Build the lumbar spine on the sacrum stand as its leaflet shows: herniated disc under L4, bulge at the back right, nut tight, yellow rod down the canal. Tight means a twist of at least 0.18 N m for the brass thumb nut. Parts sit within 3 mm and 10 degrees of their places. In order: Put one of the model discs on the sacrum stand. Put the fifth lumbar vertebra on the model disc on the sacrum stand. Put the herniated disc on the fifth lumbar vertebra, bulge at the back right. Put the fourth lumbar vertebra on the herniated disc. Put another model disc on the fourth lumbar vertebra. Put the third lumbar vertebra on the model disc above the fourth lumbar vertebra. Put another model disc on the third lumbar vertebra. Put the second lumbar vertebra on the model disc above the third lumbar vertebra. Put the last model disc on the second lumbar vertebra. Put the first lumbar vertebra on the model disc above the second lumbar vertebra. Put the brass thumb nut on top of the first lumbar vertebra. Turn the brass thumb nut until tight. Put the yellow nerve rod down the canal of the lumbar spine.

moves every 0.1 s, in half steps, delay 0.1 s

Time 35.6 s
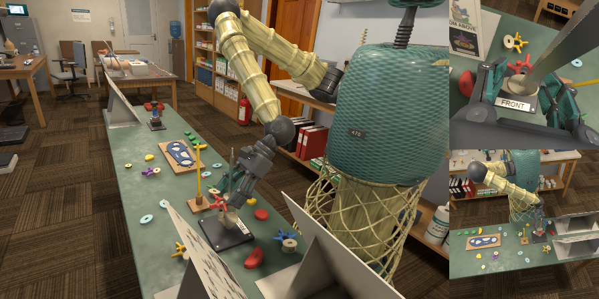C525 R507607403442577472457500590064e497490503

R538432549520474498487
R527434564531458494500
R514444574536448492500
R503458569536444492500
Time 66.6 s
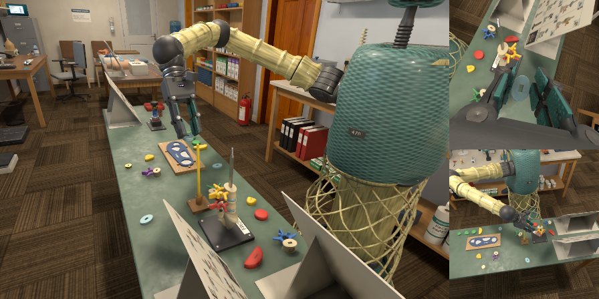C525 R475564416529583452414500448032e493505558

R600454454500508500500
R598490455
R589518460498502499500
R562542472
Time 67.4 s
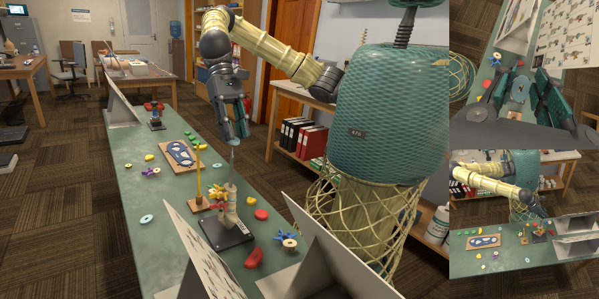C525 R507559401525583450411500455032e495494548

R503504499
hold
hold
R500500500
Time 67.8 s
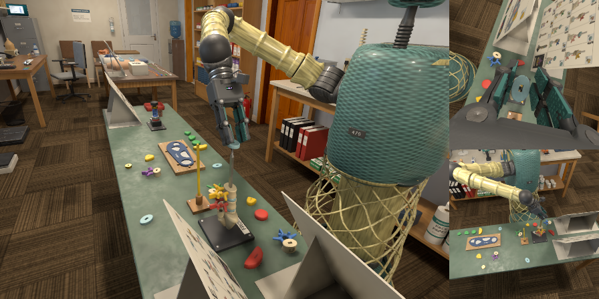C525 R507562401525583450411500455032e495495548

R499502497
R499504497
R499506497e502494494
R501510498
R501510498
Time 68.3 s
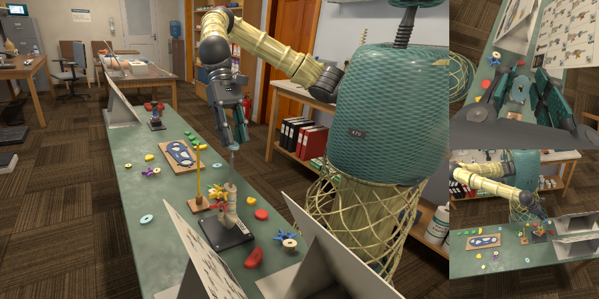C525 R507563400525583450411500455032e495495548

R500512500
R498510499
hold
hold
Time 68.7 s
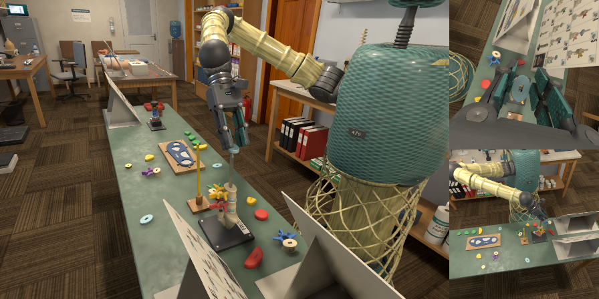C525 R507565400525583450411500455032e495495547

R500510500
R500518500
R501522498
R501524498
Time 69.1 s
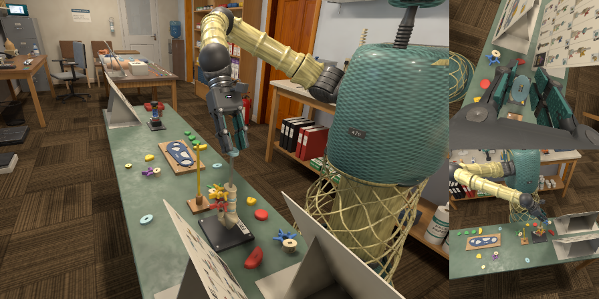C525 R507568400525583450411500455032e494496547

R500538500
R500554500
R501574498
R501586498
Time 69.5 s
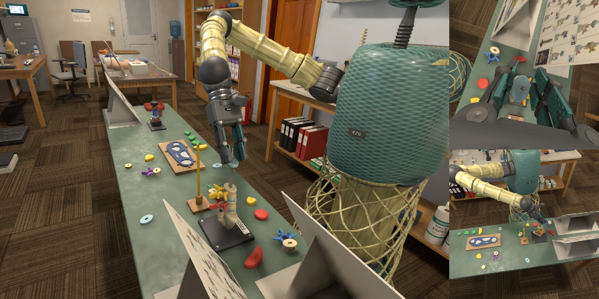C525 R507575400525583450411500455032e493498546

R501580498
R502564496
R503538499
R501518498
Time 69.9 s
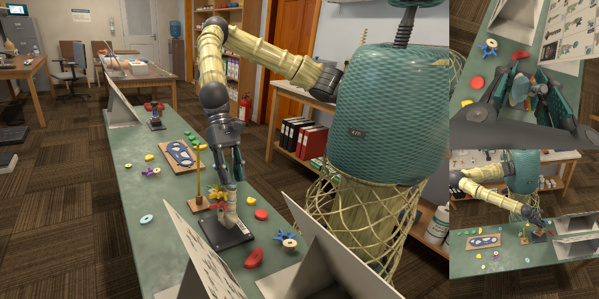C525 R507592400525583450411500455032e490504543

hold
hold
R501500498
hold
R501500498500502500514
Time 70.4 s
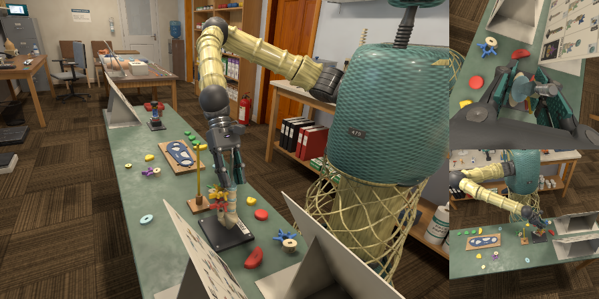C525 R507594400525583450411500455032e489505542

R501500498500502500513
R500498500500500500500
hold
hold
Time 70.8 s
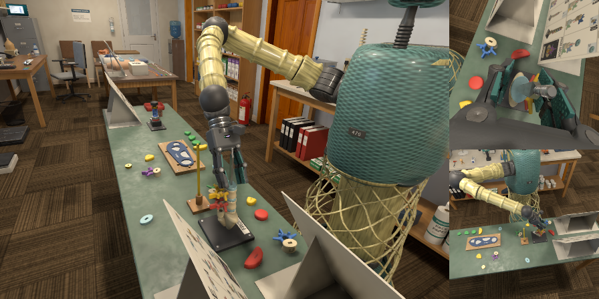C525 R507594400525583450410500456045e489505542

hold
R500496500
R495482511e505492513
R490466524500502500500
R485446539500508500500
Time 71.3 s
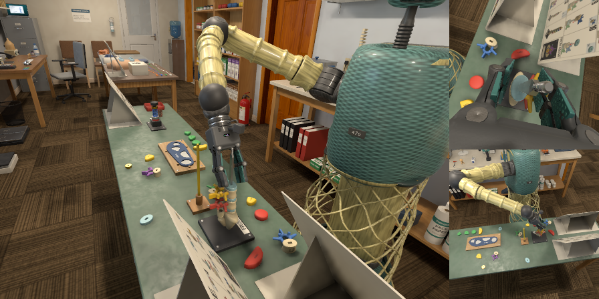C525 R506593401525583450410500456045e490504543

R485438555502516501500
R490450568504524502500
R497476577504530502519
R496512585502538501500
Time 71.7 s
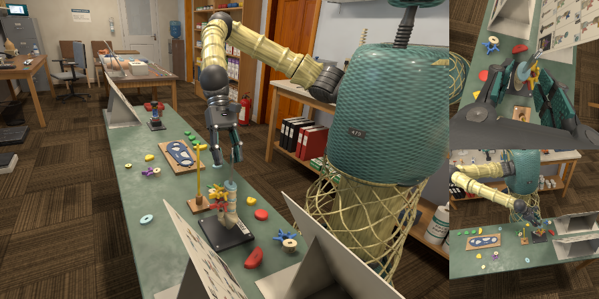C525 R503581412519583448406500466045e495499558

R489542591503546499500e542472575
R478562586502550501500e538470553
R470574579500550500500e530474537
R465586566500546500500e514492519
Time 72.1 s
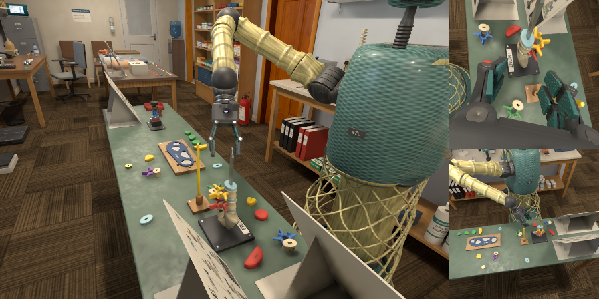C525 R501589431501584445400500498064e503494573

R464596554500540500500e493522512
R472600534500528500500
R486598518499516502500
R497584507
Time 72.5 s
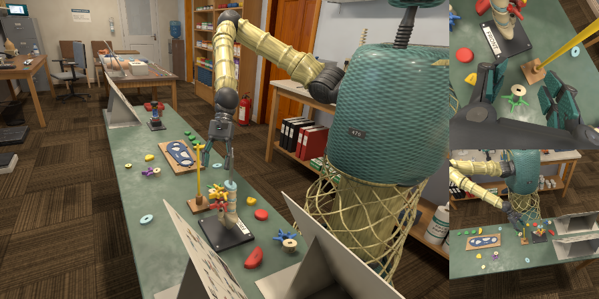C525 R494608443486583446403501526064e503498577

R499566502
R500546500
R500528500
R500512500
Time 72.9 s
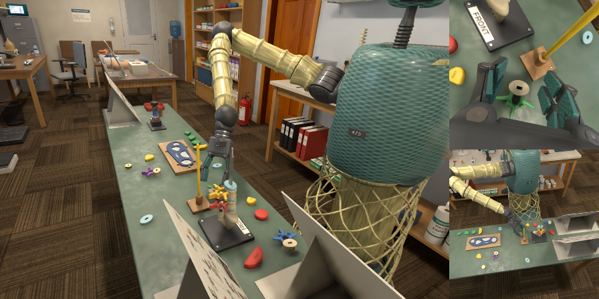C525 R493623444484583446404500528064e497509575

hold
hold
R500514500
R499530502
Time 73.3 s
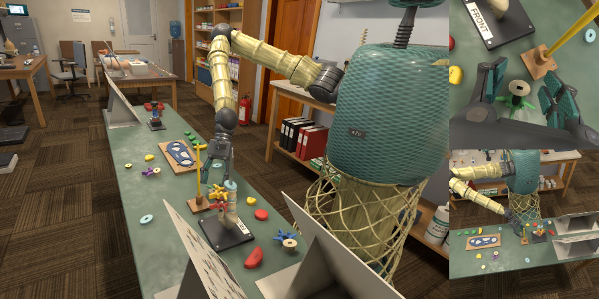C525 R493624444484583446404500529064e497510575

R499540502500502500500
R502538501
R502530501
R500520500
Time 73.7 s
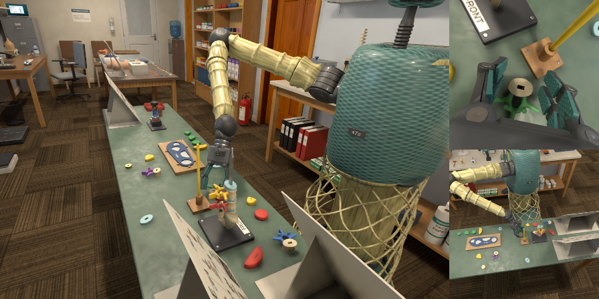C525 R493632444483583446404500529064e494516574

R501510498
hold
R500500500
R500500500500500500474
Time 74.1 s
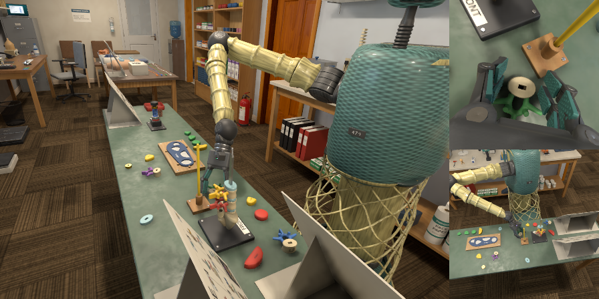C525 R493635444483583446404500529064e493519573

hold
hold
hold
hold
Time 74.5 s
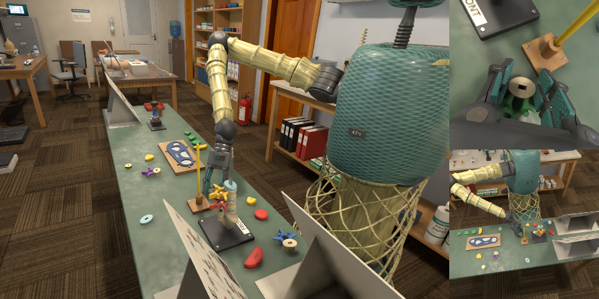C525 R493635444483583446404500529045e493519573

hold
R503474499
R501442498500500500490e517464516
R503408497e526466535
R508388497e532458536
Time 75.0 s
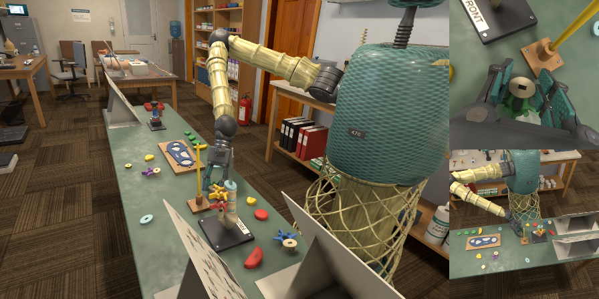C525 R493629444483582446404500529045e495515575

R511374494e537440531
R518368488e538432523
R531370485e538436514
R538372482e535438509
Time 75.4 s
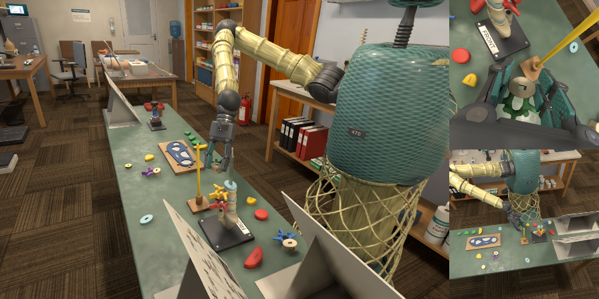C525 R495603443483582446404500529045e503504583

R543378477501492498500e531446505
R544386473501480498500e523464503
R541402470500464500500e500512511
R536416472500448500500e477556512
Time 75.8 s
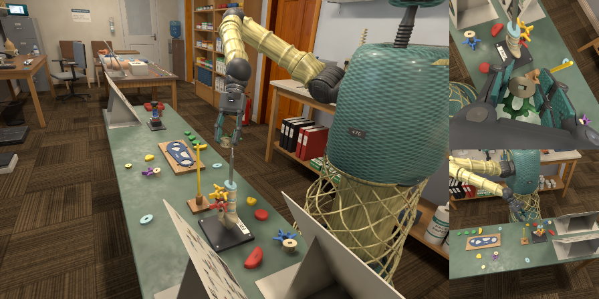C525 R504577438487583446403500523045e509493584

R530430476501440498500e469562502
R527436479499436497500
R527440477498430499500
R525438474498424499500
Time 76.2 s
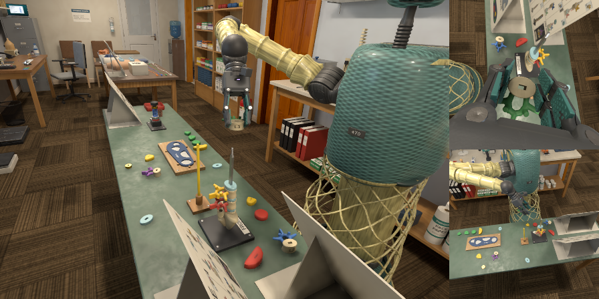C525 R511561433510583446402500482045e505502584

R517440470501420498500
R512442466501418498500
R512444462501416498500
R508450456500416500500
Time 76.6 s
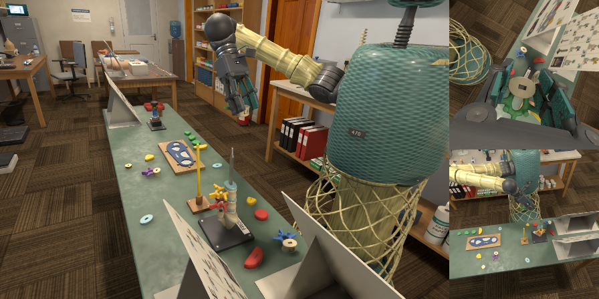C525 R515548428538583460427500431045e498502571

R503458449500416500500
R492472442501418498500
R483490438501420498500
R477518433500420500500
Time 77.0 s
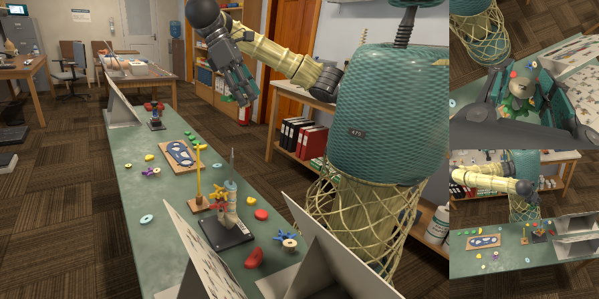C525 R515539419553583485473500404045e492499544

R473544436500426500500
R478568451502438501500e499518382
R483580469502454501500e500518419
R491578485499472502500
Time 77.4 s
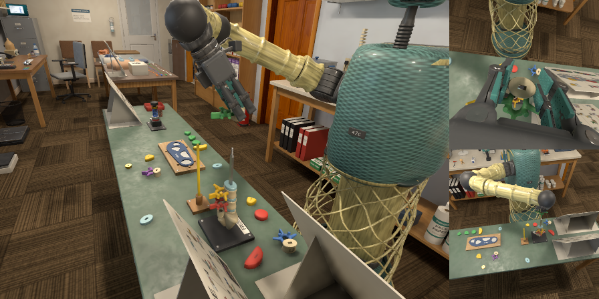C525 R509546406553582519533500406045e490502515

R496568494499488502500
R498548499
R500528500
R501512498
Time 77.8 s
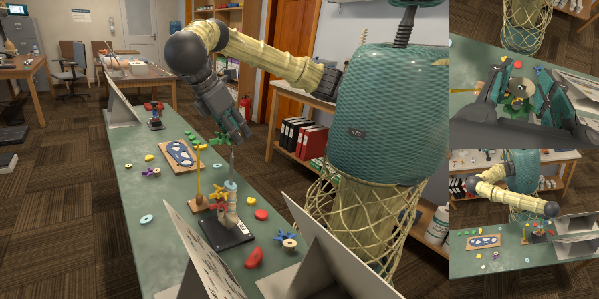C525 R508561404550583525545500411045e488507509

hold
hold
hold
R500500500500498500500
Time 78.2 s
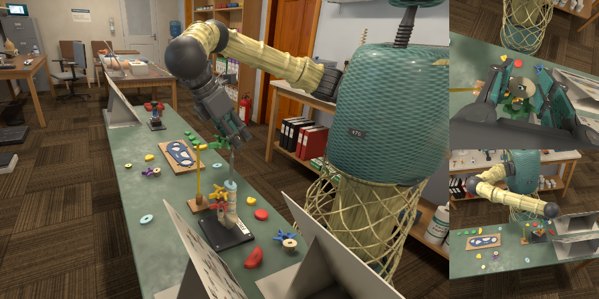C525 R508562403550583525545500411045e488508509

R500502500500494500500
R501506498500494500500
R503508499
R502510501
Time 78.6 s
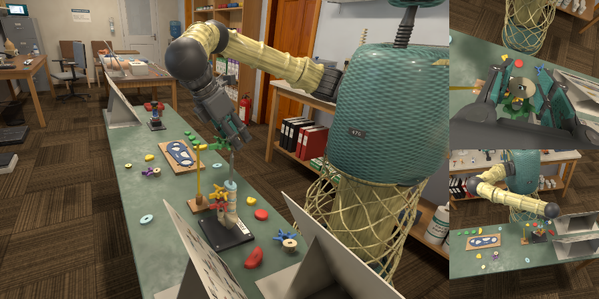C525 R508563403549583527548500412045e488508508

R502510501
R502510501
R502506501
hold
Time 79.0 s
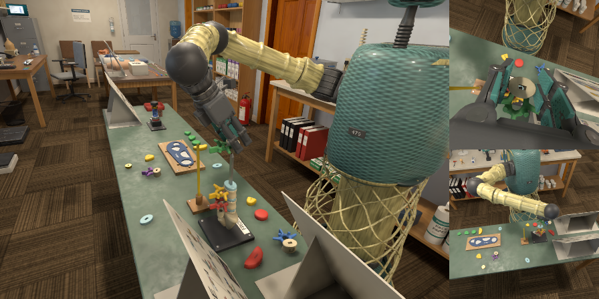C525 R508565404549583527547500412045e488509508

hold
R501508498
R501516498
R501522498
R501526498
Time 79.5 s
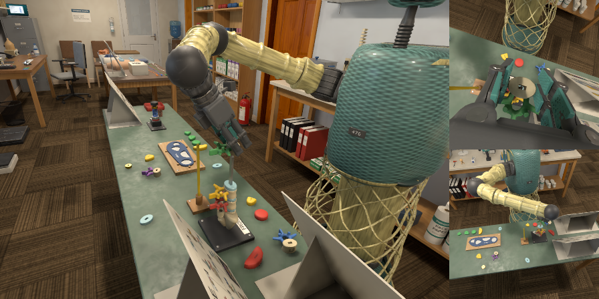C525 R508567403549583527547500412045e487510508

R501536498
R501548498
R501564498
R500574500
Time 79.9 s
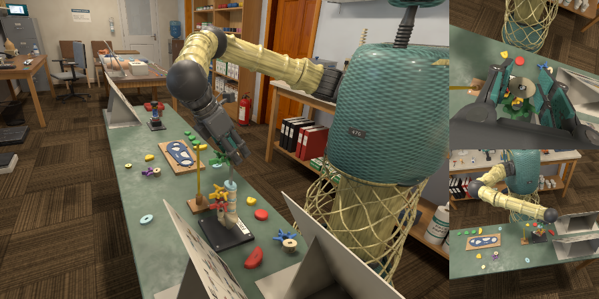C525 R508575403549583527548500412045e486514507

R500572500
R500558500
R500534500
R500516500
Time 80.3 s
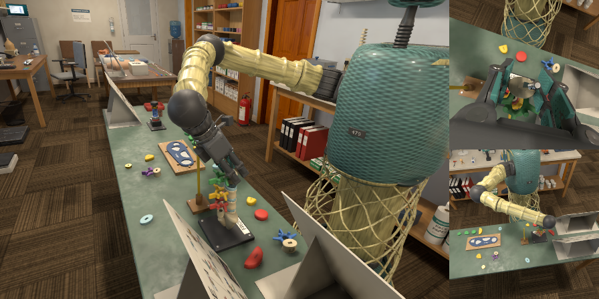C525 R508589403550583527548500412045e485521506

hold
hold
R500502500500500500515
R500502500500500500513
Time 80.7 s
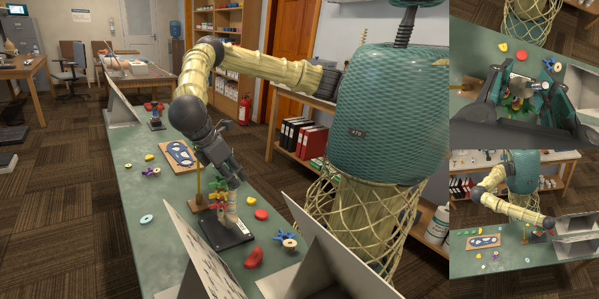C525 R508592403549583527547500412045e484522506

hold
hold
hold
hold
R499496497
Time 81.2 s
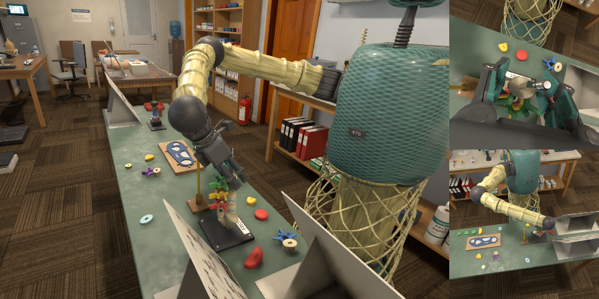C525 R507592403549583527547500412058e484522506

R490480493
R477462488500502500500
R460446483500508500500
R441440481500514500507
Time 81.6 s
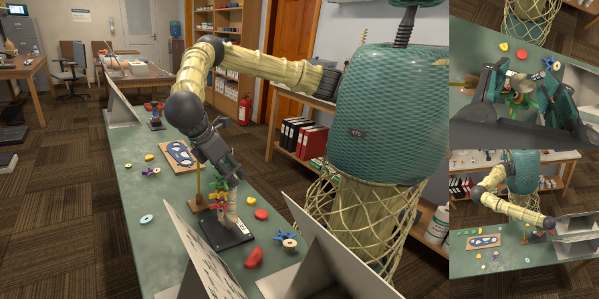C525 R506589402550583527547500412058e485521505

R419456485499524502500
R403480493500536500500e500496511
R392506503500546500500
R389524509500550500500
